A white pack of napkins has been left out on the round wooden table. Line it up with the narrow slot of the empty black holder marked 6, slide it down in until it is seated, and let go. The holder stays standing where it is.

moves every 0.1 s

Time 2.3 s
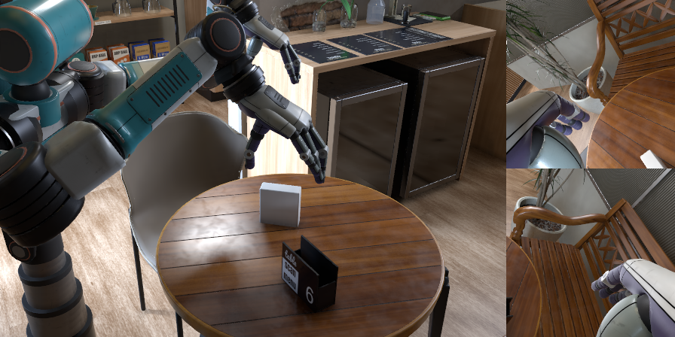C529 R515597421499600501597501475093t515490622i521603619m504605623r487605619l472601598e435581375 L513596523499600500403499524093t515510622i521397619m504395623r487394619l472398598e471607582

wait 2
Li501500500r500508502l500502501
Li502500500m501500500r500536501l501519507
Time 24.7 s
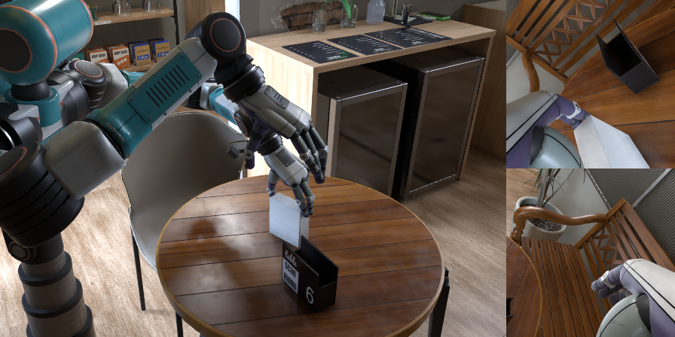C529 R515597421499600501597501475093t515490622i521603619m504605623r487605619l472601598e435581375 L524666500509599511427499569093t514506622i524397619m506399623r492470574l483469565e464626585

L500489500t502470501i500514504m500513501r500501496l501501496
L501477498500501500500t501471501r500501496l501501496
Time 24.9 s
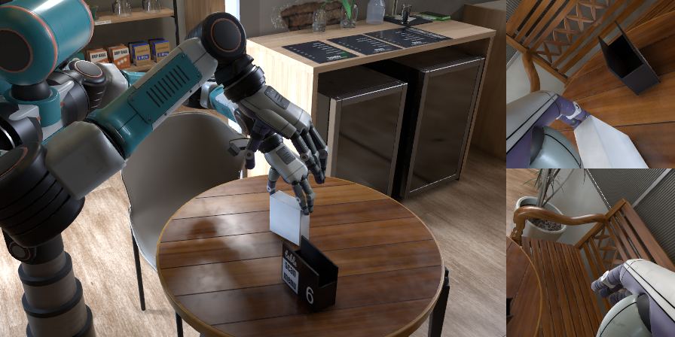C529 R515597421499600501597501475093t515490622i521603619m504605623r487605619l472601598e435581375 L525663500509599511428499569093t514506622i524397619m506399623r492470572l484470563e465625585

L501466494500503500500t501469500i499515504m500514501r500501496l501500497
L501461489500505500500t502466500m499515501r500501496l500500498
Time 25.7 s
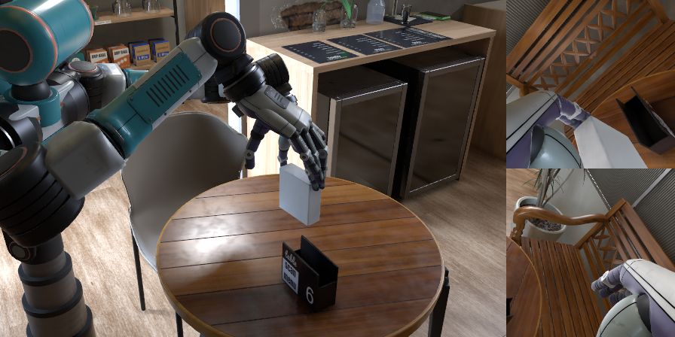C529 R515597421499600501597501475093t515490622i521603619m504605623r487605619l472601598e435581375 L528633476509599508440499580092t514506622i524398620m506400624r492472565l483469557e480614566

L506489452499506500500
L507497452500506500500
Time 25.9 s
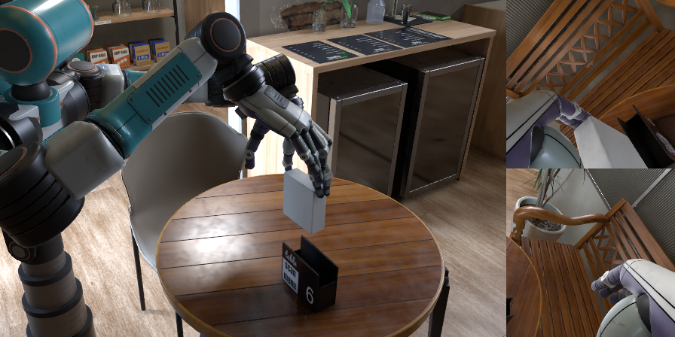C529 R515597421499600501597501475093t515490622i521603619m504605623r487605619l472601598e435581375 L529632465509599508444499583092t514506622i524398620m506400624r492472565l483469557e483613556

L506505457500506500500e510497463
L505511465499505500500
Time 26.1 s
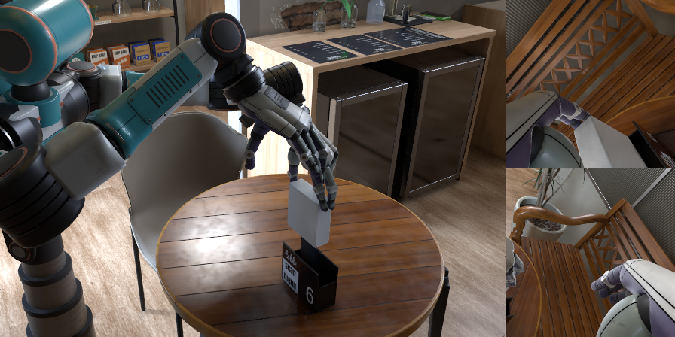C529 R515597421499600501597501475093t515490622i521603619m504605623r487605619l472601598e435581375 L531633456509599508448498585092t514506622i524398620m506400624r492472565l483469557e486612547

L504513478499503500500
L502512489
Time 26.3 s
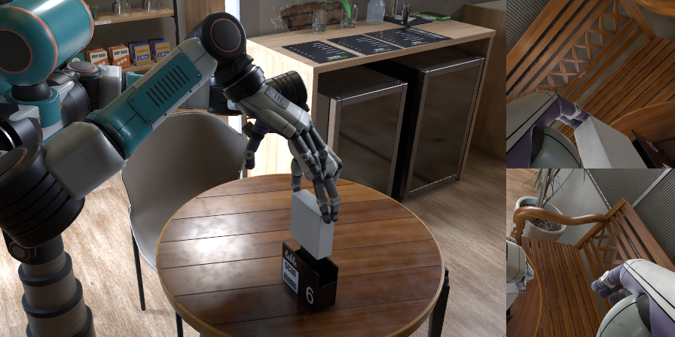C529 R515597421499600501597501475093t515490622i521603619m504605623r487605619l472601598e435581375 L531636453509599507449498586092t514506622i524398620m506400624r492472565l483469557e486613543

L500507496
hold
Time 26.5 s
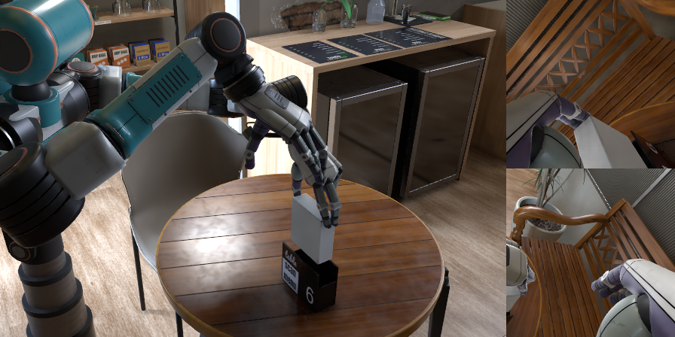C529 R515597421499600501597501475093t515490622i521603619m504605623r487605619l472601598e435581375 L532638451509599507449499586092t514506622i524398620m506400624r492472565l483469557e486614542

hold
hold
L499501502499500499500
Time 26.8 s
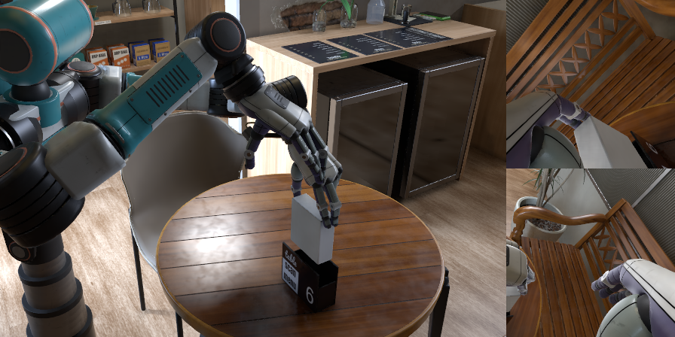C529 R515597421499600501597501475093t515490622i521603619m504605623r487605619l472601598e435581375 L532638451509599507449499586092t514506622i524398620m506400624r492472565l483469557e486614542

L498504502
L498509502
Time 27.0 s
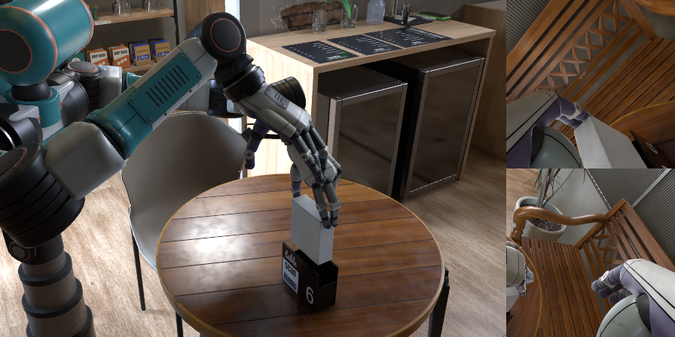C529 R515597421499600501597501475093t515490622i521603619m504605623r487605619l472601598e435581375 L531639452510599506449500586092t514506622i524398620m506400624r492472565l483469557e486615543

L499514500
L499522499
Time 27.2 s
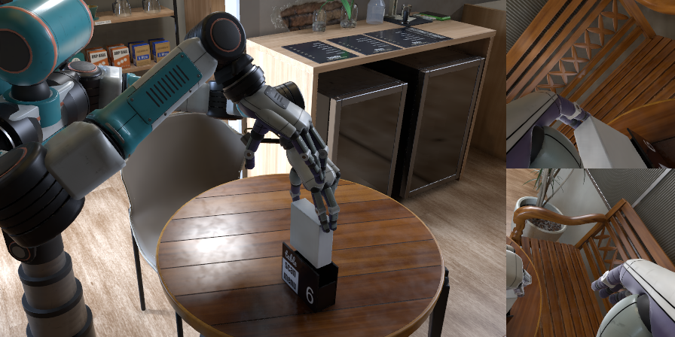C529 R515597421499600501597501475093t515490622i521603619m504605623r487605619l472601598e435581375 L531642452510599506449500586092t514506622i524398620m506400624r492472565l483469557e486617544

L499528499
L500531500
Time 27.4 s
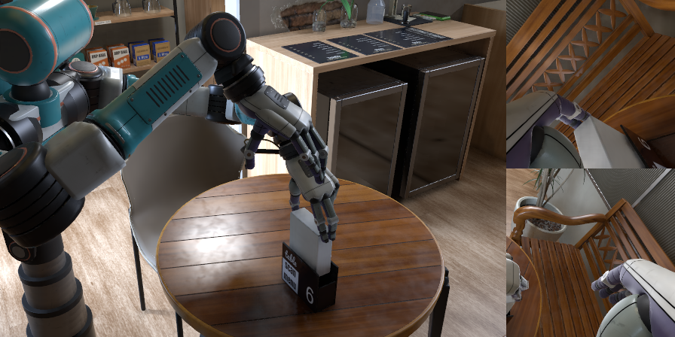C529 R515597421499600501597501475093t515490622i521603619m504605623r487605619l472601598e435581375 L531648452510599506449500586092t514506622i524398620m506400624r492472565l483469557e485620544

L500532501
L500530501
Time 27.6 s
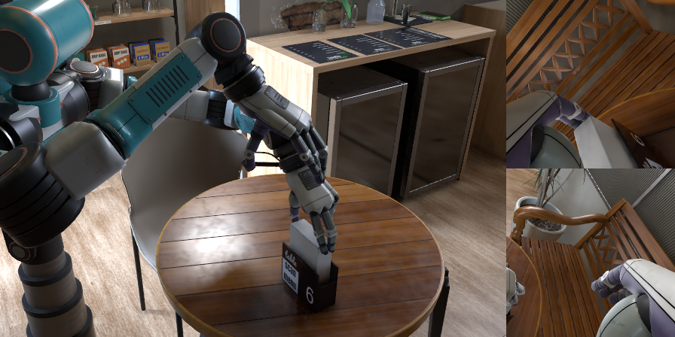C529 R515597421499600501597501475093t515490622i521603619m504605623r487605619l472601598e435581375 L531655452510599506449500586092t514506622i524398620m506400624r492472565l483469557e484624545

L500526500
L500520500e498506501
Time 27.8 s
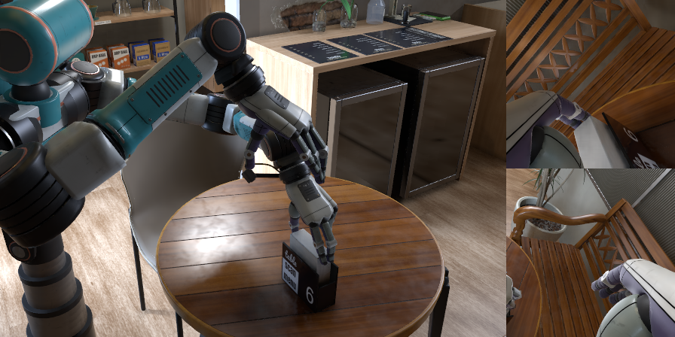C529 R515597421499600501597501475093t515490622i521603619m504605623r487605619l472601598e435581375 L531661452510599506449500586092t514506622i524398620m506400624r492472565l483469557e483627545

L499514500
L499507500
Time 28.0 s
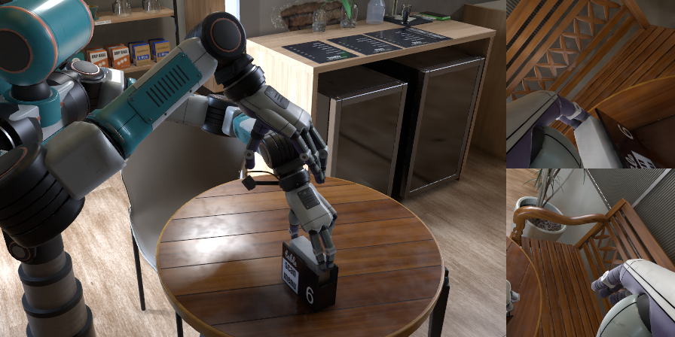C529 R515597421499600501597501475093t515490622i521603619m504605623r487605619l472601598e435581375 L531664452510599506449500586092t514506622i524398620m506400624r492472565l483469557e483628545

L499504500
hold
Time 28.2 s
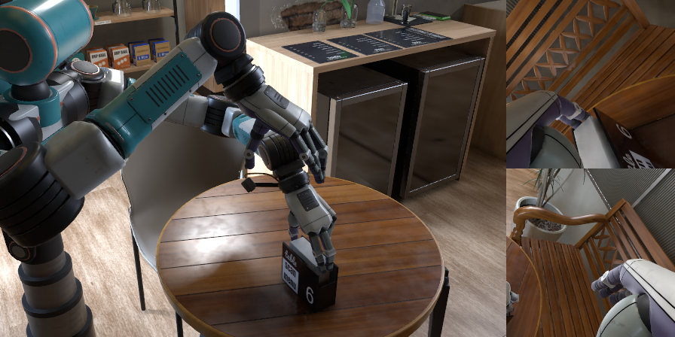C529 R515597421499600501597501475093t515490622i521603619m504605623r487605619l472601598e435581375 L531665452510599506449500586092t514506622i524398620m506400624r492472565l483469557e483628545

L500502501
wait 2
Lt498505499i501493497m500487497r500499498l501500500
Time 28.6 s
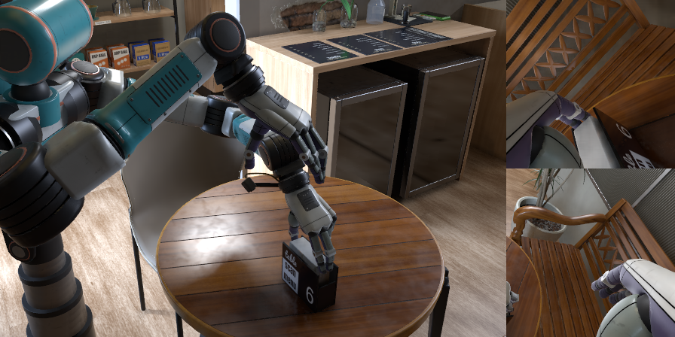C529 R515597421499600501597501475093t515490622i521603619m504605623r487605619l472601598e435581375 L531665452510599506449500586092t514506622i524398620m506400624r492472565l483469557e483628545

Lt498510497i502494498m501486497
Lt498508497m501486496
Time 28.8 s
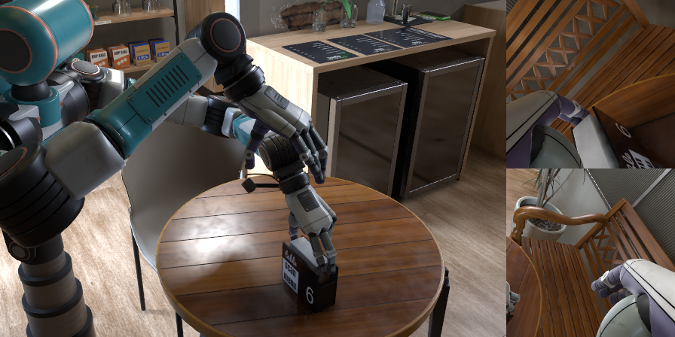C529 R515597421499600501597501475093t515490622i521603619m504605623r487605619l472601598e435581375 L531666452510599506449500586093t512512621i525392618m507388621r492471564l483469557e483628545

Lt499509496i502495497m500490497
L499499500t500502499i500493497m500496499
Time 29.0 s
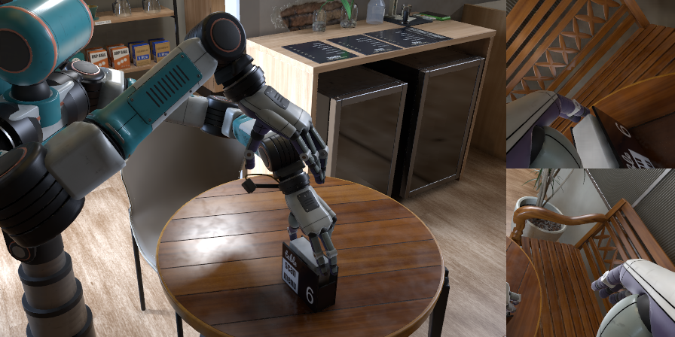C529 R515597421499600501597501475093t515490622i521603619m504605623r487605619l472601598e435581375 L531666452510599506449500586093t512516619i526390616m507383620r492471564l483469556e483629545

Li499494497m499499500
Li498497499m498501501
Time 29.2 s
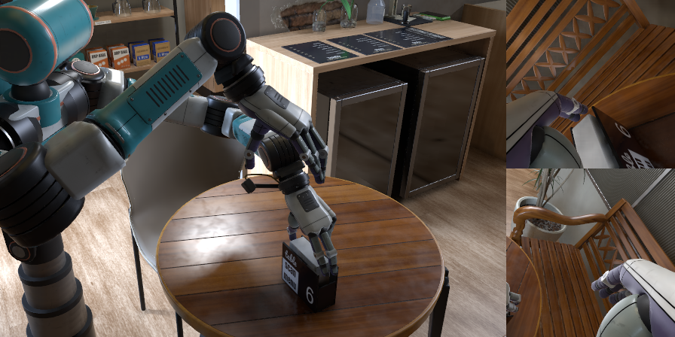C529 R515597421499600501597501475093t515490622i521603619m504605623r487605619l472601598e435581375 L531666452510599506449500586093t512516619i525386614m506383620r492471564l483469556e483629545

Li498499499
Li498500500
Lm499500500
Li499500500
hold
L500498500
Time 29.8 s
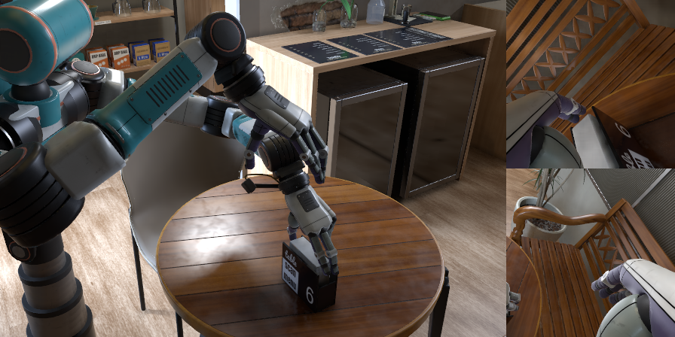C529 R515597421499600501597501475093t515490622i521603619m504605623r487605619l472601598e435581375 L531666452510599506449500586093t512516619i523385614m504383620r492471564l483469556e483629545

L499490500
L498479500
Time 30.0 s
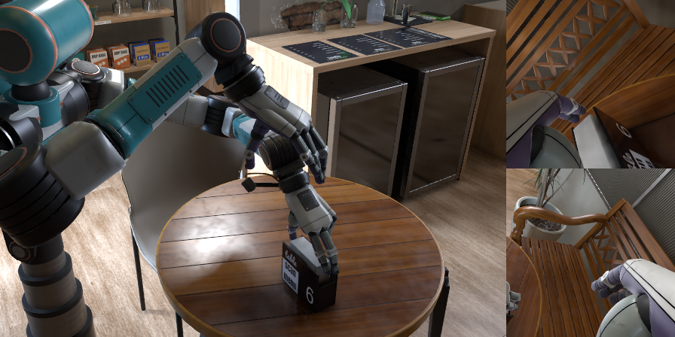C529 R515597421499600501597501475093t515490622i521603619m504605623r487605619l472601598e435581375 L531664452510599506449500586093t512516619i523385614m504383620r492471564l483469556e483628545

L497466502
L494456504
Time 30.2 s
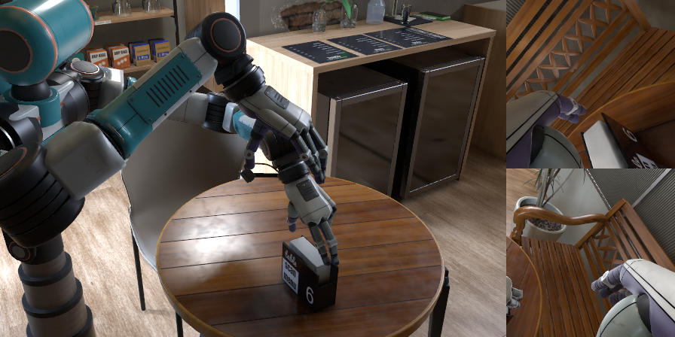C529 R515597421499600501597501475093t515490622i521603619m504605623r487605619l472601598e435581375 L531657452510599506449500586093t512515619i523385614m504383620r492471564l483469556e484625546

L488453508
L482457511
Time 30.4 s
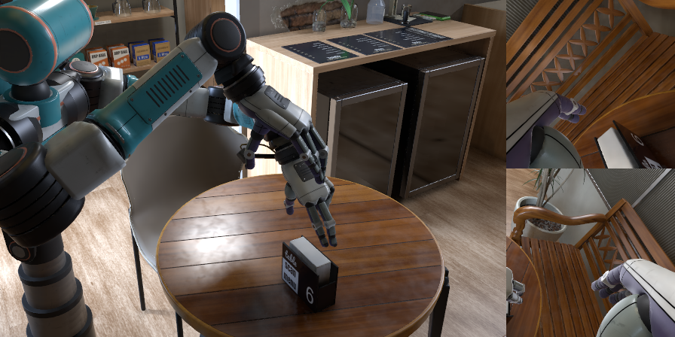C529 R515597421499600501597501475093t515490622i521603619m504605623r487605619l472601598e435581375 L528647454510599506449500586093t512515619i523385614m504383620r492471564l483469556e485621547

L481468511
L483479510
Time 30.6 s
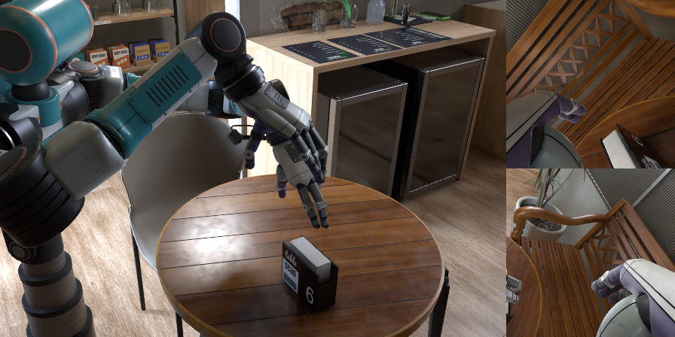C529 R515597421499600501597501475093t515490622i521603619m504605623r487605619l472601598e435581375 L524639456510599506449500586093t512515619i523385614m504383620r492471564l483469556e485618550

L490490506
hold
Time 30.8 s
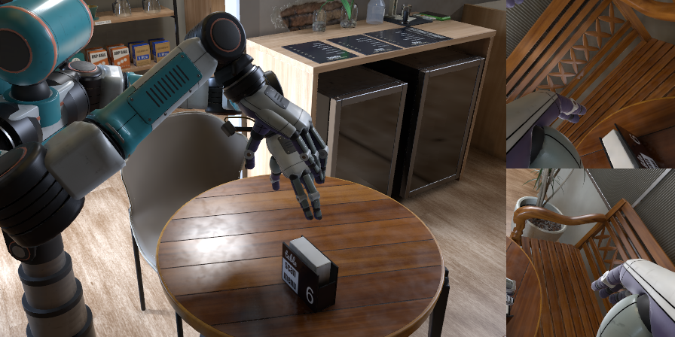C529 R515597421499600501597501475093t515490622i521603619m504605623r487605619l472601598e435581375 L522637458510599506449500586093t512516619i523385614m504383620r492471564l483469556e484617551

hold
hold
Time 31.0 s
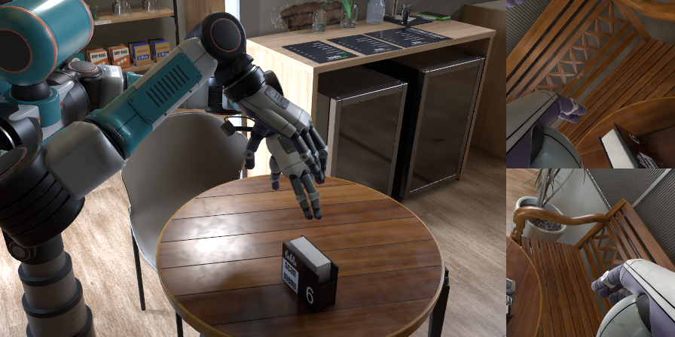C529 R515597421499600501597501475093t515490622i521603619m504605623r487605619l472601598e435581375 L522637458510599506449500586093t512515619i523385614m504383620r492471564l483469556e484617551

L499499500
hold
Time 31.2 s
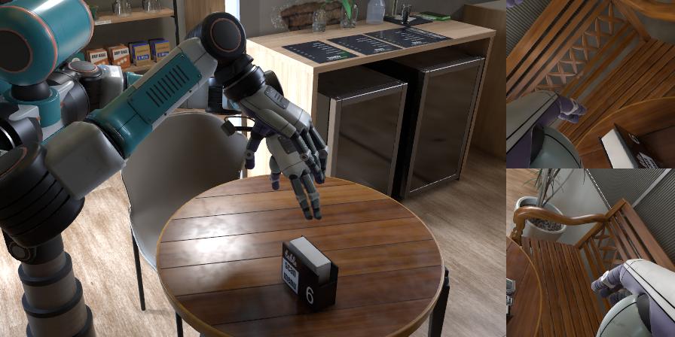C529 R515597421499600501597501475093t515490622i521603619m504605623r487605619l472601598e435581375 L522637458510599506449500586093t512515619i523385614m504383620r492471564l483469556e484617551

hold
hold
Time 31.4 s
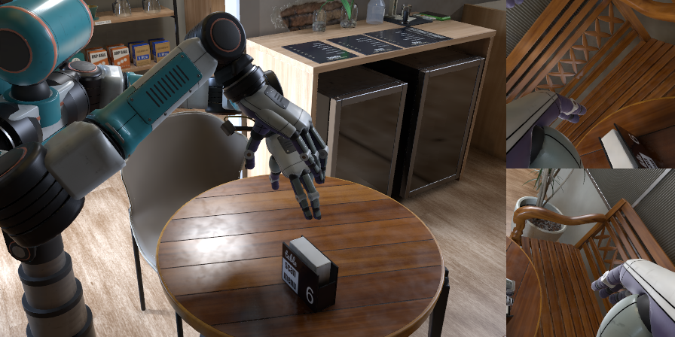C529 R515597421499600501597501475093t515490622i521603619m504605623r487605619l472601598e435581375 L521637458510599506449500586093t512515619i523385614m504383620r492471564l483469556e484617551

hold
hold
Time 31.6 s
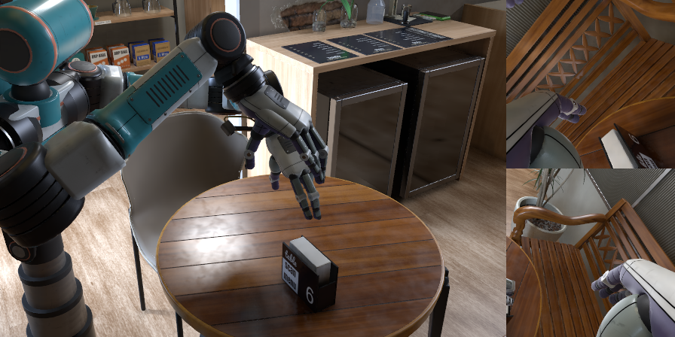C529 R515597421499600501597501475093t515490622i521603619m504605623r487605619l472601598e435581375 L521637458510599506449500586093t512515619i523385614m504383620r492471564l483469556e484617551

hold
hold
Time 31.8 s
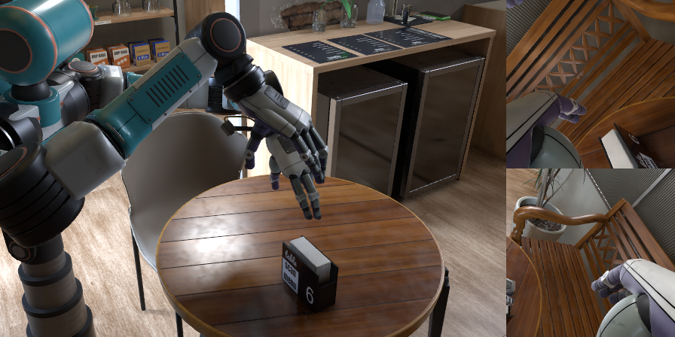C529 R515597421499600501597501475093t515490622i521603619m504605623r487605619l472601598e435581375 L521637458510599506449500586093t512515619i523385614m504383620r492471564l483469556e484617551

done
